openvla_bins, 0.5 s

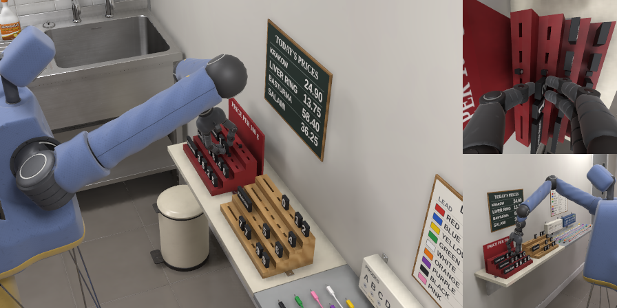R -23 -35 2353, 38 65 66, -84 54 -5, 16, tips 0 -18 175, 15 20 178, -15 21 177. Base. Camera 1449, 1 -82 -58

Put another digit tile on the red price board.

128 110 113 128 128 128 43 128 127 128 128 128 128 128 128 128 128 128 128
